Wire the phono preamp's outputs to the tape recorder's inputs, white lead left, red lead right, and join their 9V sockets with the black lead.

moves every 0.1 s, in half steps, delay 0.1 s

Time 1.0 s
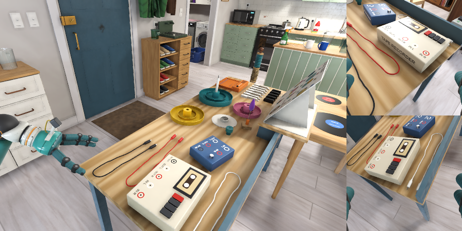C532 R522589286497559580597521488126t500425646i512574647m488574647e555601191 L437612366588547506512491401126t500575645i512426647m488426647e343644349

hold
R500496500 L500496500
R500486500e495478489 L500486500e501490502
R499474498e492460479 L500474500e502478499
R499464498e491450480 L499464498502500499500e502468499
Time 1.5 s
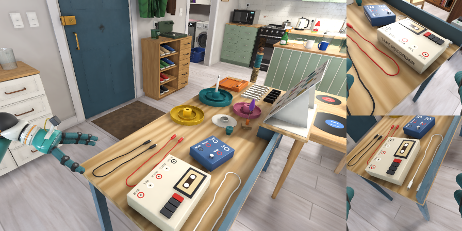C532 R522586286497559580597521488126t500425646i512574647m488574647e555599190 L437609366588547506512491401126t500575645i512426647m488426647e344643349

R499456498502500499500e490446485 L499456498e502460504
R499444498e493442490 L500446500e502450510
R498446501e493442494 L500446500e501450506
R498452501e492446493 L498452501e500454500
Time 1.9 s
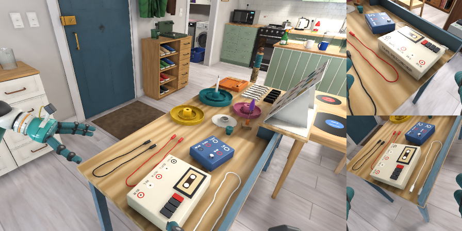C532 R522575286497559581597521488126t500425646i512574647m488574647e553587186 L437598366588547507512491401126t500575645i512426647m488426647e344634350

R499454498e491450491 L498456501e499458498
R499456498e491452491 L499456498502500499500e498458496
R500456500501500497500e491452491 L499456498e498458496
R500456500e491452491 L500456500e498458496
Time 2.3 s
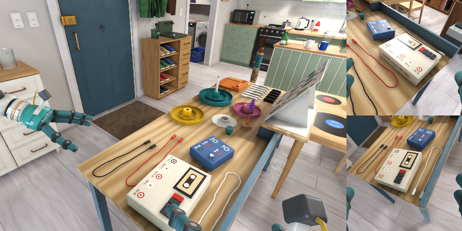C532 R522565286497559581597521488126t500425646i512574647m488574647e551576185 L436588366588546507512492401126t500575645i512426647m488426647e344624350

R499456498e490452489 L500456500e497456495
R497454499e488450488 L499454498e497454493
R499454498e486450489 L499454498499500498500e496454491
R499454498e486452489 L498454501e494452492
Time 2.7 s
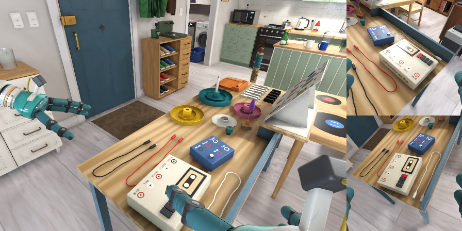C532 R521555286498558581597520489126t500425646i512574647m488574647e549565183 L436578365589546507512492401126t500575645i512426647m488426647e344614349

R500460500e486456489 L498460501e494454492
R500464500e484460490 L500464500e494454492
R501468502e482464491 L502468499e491456491
R504478503498500501500e482470491 L503476501499500503500e490460487
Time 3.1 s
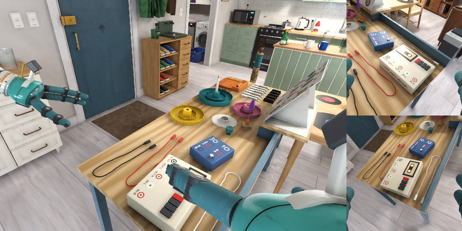C532 R521546286497558581597520489126t500425646i512574647m488574647e546555181 L436569365589545507512491401126t500575645i512426647m488426647e342604347

R506494504e483482493 L502492504e490468487
R504506505499500503500e492496497 L502504504499500503500e491484491
R504510505 L502508504e496496497
hold
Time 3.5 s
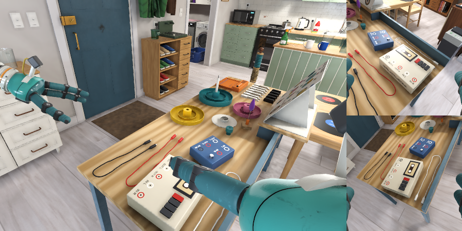C532 R522545287496559580597522489126t500425646i512574647m488574647e542551179 L437568366588547506512491401126t500575645i512426647m488426647e340597345

L499494498500500500500
hold
R497496499500500500500 B500500499
B505501492
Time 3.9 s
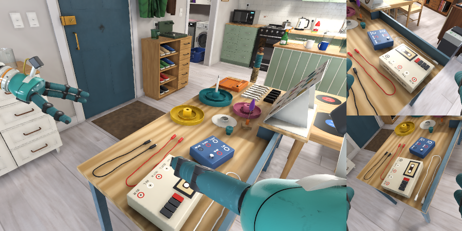C532 R522545287496559581597522488126t500425646i512574647m488574647e543551179 L437568366588548506512490401126t500575645i512426647m488426647e340597345

B513502479
B521503464
B529504451
B535504440
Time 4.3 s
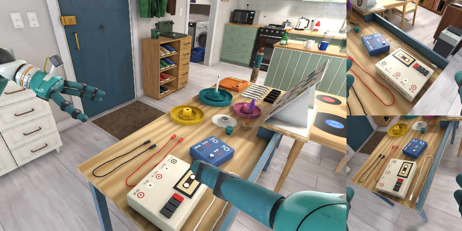C532 R530545283503559581596522481126t500425646i512574647m488574647e542551176 L451568369588547499504490401126t500575645i512426647m488426647e350597354

B539504434
B540504431
B540504430
B538504434
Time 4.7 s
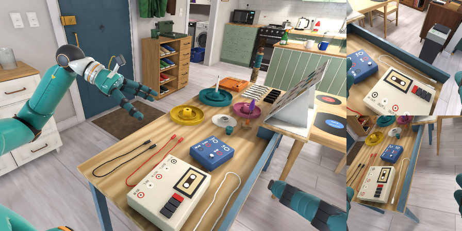C532 R549545272519559578590522462126t500425646i512574647m488574647e539551165 L489568373586548481484490402126t500575645i512426647m488426647e385597377

B534504441
B528504452
B520503465
B512502479
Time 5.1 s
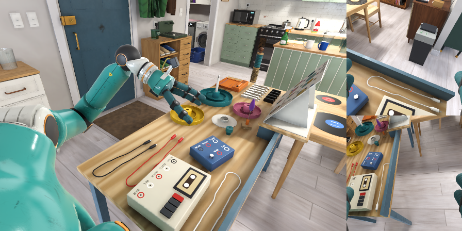C532 R563545261532559574582522447126t500425646i512574647m488574647e533551156 L521568370581548467467490406126t500575645i512426647m488426647e422597392

hold
hold
L494506491488506503500t500498500i500502500m500502500 B500500500
L496514485474512505500t500490500i500510500m500510500
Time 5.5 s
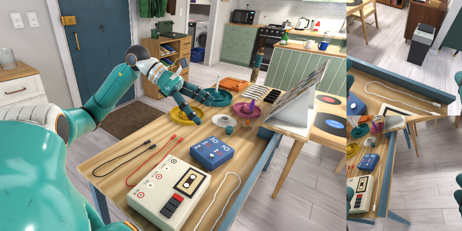C532 R564545259534559573581522445126t500425646i512574647m488574647e532551154 L524568368580547464464489407126t500575645i512426647m488426647e429597395

L499518482464516505500t500488500i500512500m500512500
L494516478456518505500t500489500i500511500m500511500
L491508478449520504500t500492500i500511500m500511500
L492500481444520501500t500494500i500511500m500511500
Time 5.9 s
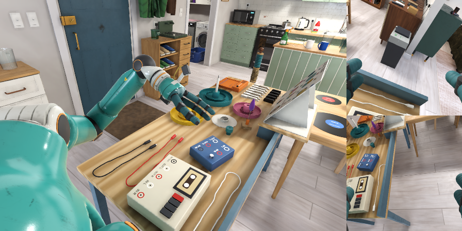C532 R564545258534559573581522445126t500425646i512574647m488574647e532551154 L523571363571533438453457423102t500561646i512441647m488441647e431606389

L494494488440520497500t500495500i500511500m500511500
L498488496438518496500t500494500i500511500m500511500
L501480508439512494500t500493500i500511500m500511500
L506474519439508492500t500492500i500511500m500511500
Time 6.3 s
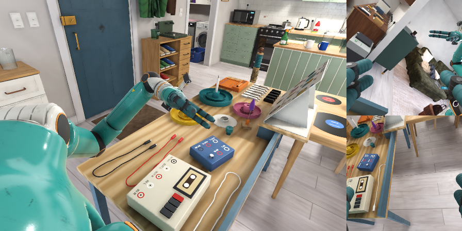C532 R564545259534559573581522445126t500425646i512574647m488574647e532551154 L522568361563503422444432453084t500555646i512453647m488453647e435615382

R500500500 L511472528439504492500t500491500i500512500m500512500
L518472539439500492500t500491500i500512500m500512500
L527474550438496493500t500491500i500512500m500512500
L534476558436492495500t500491500i500512500m500512500
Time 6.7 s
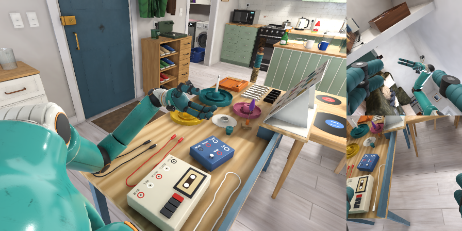C532 R564545259534559573581522445126t500425646i512574647m488574647e532551154 L525561369560463429439421489060t500544646i512467647m488467647e441623372

L545480566438486496500t500489500i500513500m500513500
L553486572440482500500t500488500i500506500m500506500
L565492574441482506500t500487499i500505499m500505499
L572498574443480510500t500487499
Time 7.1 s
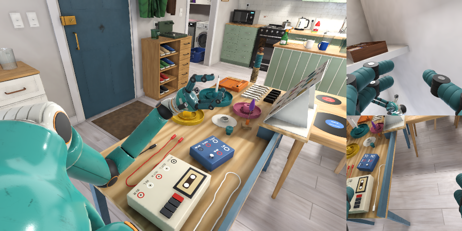C532 R564545259534559573581522445126t500425646i512574647m488574647e532551154 L536557384565436460438424520035t500531646i512479647m488479647e449629363

L575504566448478513500t500494498i500507498m500507498
L575508556452480517500t500498500i500501500m500501500
L571508548458480519500t500495499i500502500m500502500
L564510541466482519500t500487496i500507498m500507498
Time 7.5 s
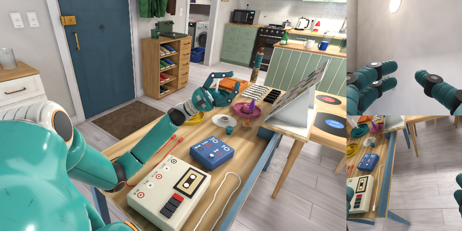C532 R564545258534559573581522445126t500425646i512574647m488574647e532551154 L553558399576435495442429540022t500522645i512483646m488483646e456629359

L556510532471484518500t500499500i500501500m500501500
L550510523476486519500t500503502i500497501m500497501
L543508520480488517500
L537510518484488515500t500502501
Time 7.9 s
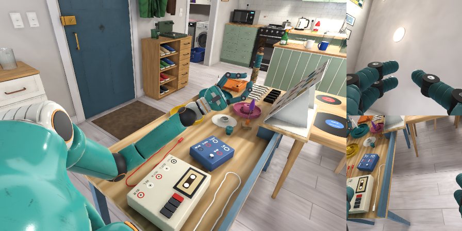C532 R564545259534559573581522445126t500425646i512574647m488574647e532551154 L566560406583447517447431549018t500519645i512484646m488484646e456625366

L533510512485488516500
L532510511485490516500
L532512511485490516500
L533514510484488518500
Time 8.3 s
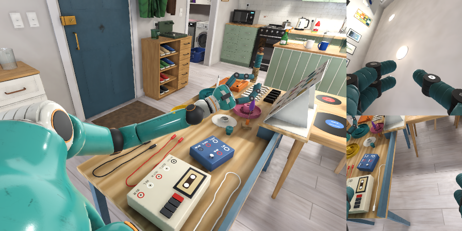C532 R564545259534559573581522445126t500425646i512574647m488574647e532551154 L573563409587460529450431553021t500520645i512482646m488482646e452612383

L534516508483486522500
L534516508482486524500
L532518507482484527500
L530522503483484530500
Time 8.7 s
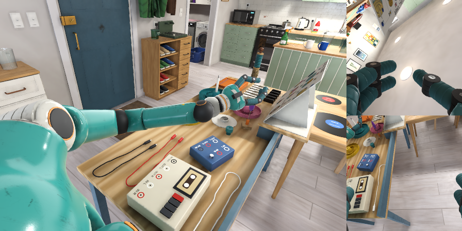C532 R564545259534559573581522445126t500425646i512574647m488574647e532551154 L582568411588482544457430557021t500520645i512482646m488482646e458595394

L527526498482484534500
L524530495481482538500
L517538490482480544500
L511548486483482552500
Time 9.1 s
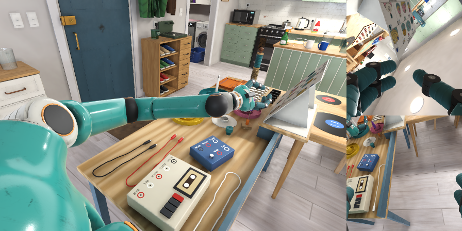C532 R564545259534559573581522445126t500425646i512574647m488574647e532551154 L586574411583508555467427560021t500520645i512482646m488482646e465587396

L506556479484486558500
L501562476484490561500
L493572472483496562500
L489576472483502562500
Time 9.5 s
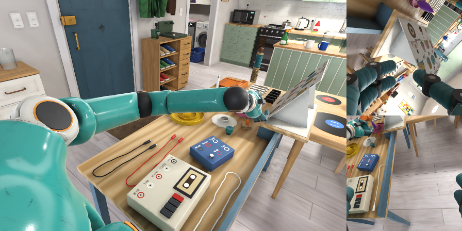C532 R564545259534559573581522445126t500425646i512574647m488574647e532551154 L586588406565548559494425566021t500520645i512482646m488482646e478579393

L486582472483508560500
L484586471481512558500
L478588469477516558500
L474588468472520554500
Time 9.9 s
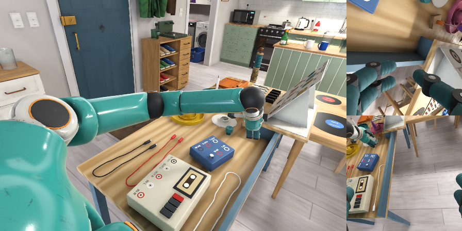C532 R564545259534559573581522445126t500425646i512574647m488574647e532551154 L582608400539579547531440574021t500520645i512482646m488482646e487577388

L473584470468520546500
L473580470466518542500
L472568474466516535500
L474556478468512526500
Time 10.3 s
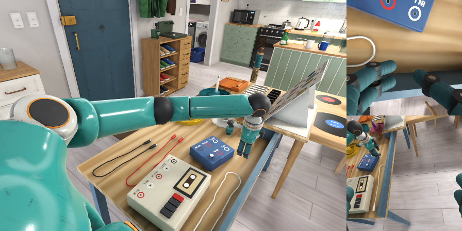C532 R564545259534559573581522445126t500425646i512574647m488574647e532551154 L575628392510598519559479578021t500520645i512482646m488482646e494579382

L477544480471508518500
L480534483475506514500
L487520490484504508500
hold
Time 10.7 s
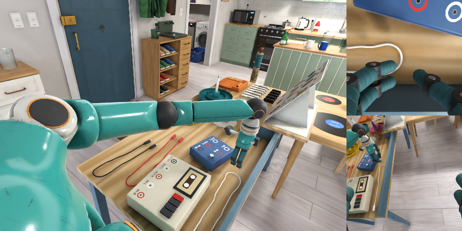C532 R564545259534559573581522445126t500425646i512574647m488574647e532551154 L570635388500600501564499577021t500520645i512482646m488482646e496580380

hold
hold
L501520498500496500500
L500540497500492500500
L498546499
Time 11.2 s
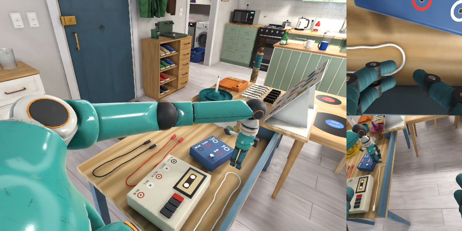C532 R564545258534559573581522445126t500425646i512574647m488574647e532551154 L570637387500600500564500577021t500520645i512482646m488482646e496581379

L500540500
L500534500
L499528502
L500518500
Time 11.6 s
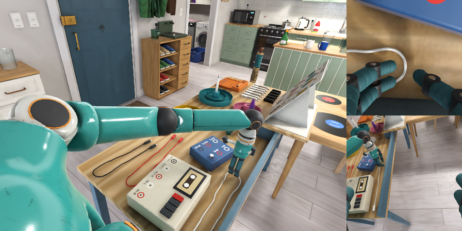C532 R564545259534559573581522445126t500425646i512574647m488574647e532551154 L570646387500600500562500579021t500520645i512482646m488482646e496585377

L500512500
L500506500
hold
hold
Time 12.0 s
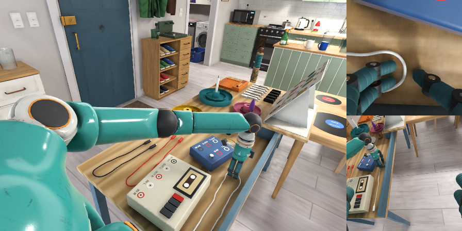C532 R564545258534559573581522445126t500425646i512574647m488574647e532551154 L570649387500600500562500579021t500520645i512482646m488482646e496586376

hold
L500506500t500496500i500505500m500505500
hold
Lt500495500
Lt500495500i500505500m500505500
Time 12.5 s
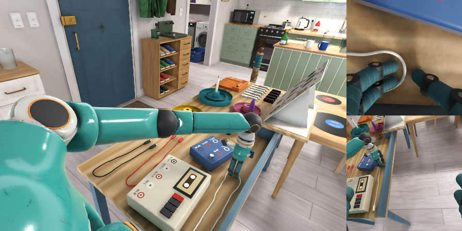C532 R564545258534559573581522445126t500425646i512574647m488574647e532551154 L570649387500600500562500579015t500517645i512485646m488485646e496586376

Li500505500m500505500
Lt500495500i500505500m500505500
Lt500495500i500505500m500505500
L498506499t500495500i500505500m500505500
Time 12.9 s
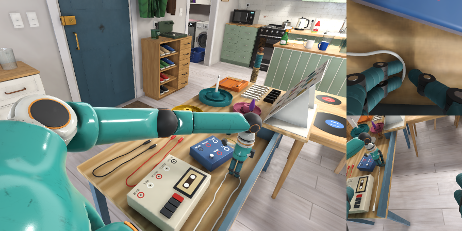C532 R564545258534559573581522445126t500425646i512574647m488574647e532551154 L570649388500600500562499579006t500513646i512491647m488490647e496586376

L498500499t500495500i500505500m500505500
L500492497t500495500i500505500m500505500
L500482497t500495500i500505500m500505500
L500470500t500494500i500505500m500505500
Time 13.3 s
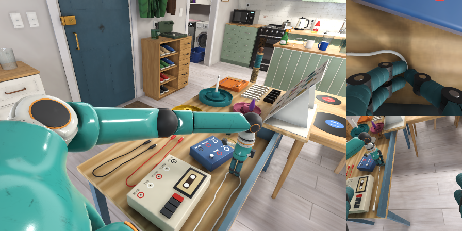C532 R564545259534559573581522445126t500425646i512574647m488574647e532551154 L570648387500600500562500578000t500508646i512496647m488496647e496586376

L500468500t500494500
L500470500t500494497i500505498m500505498
L500482500t500499499i500499499m500499499
hold
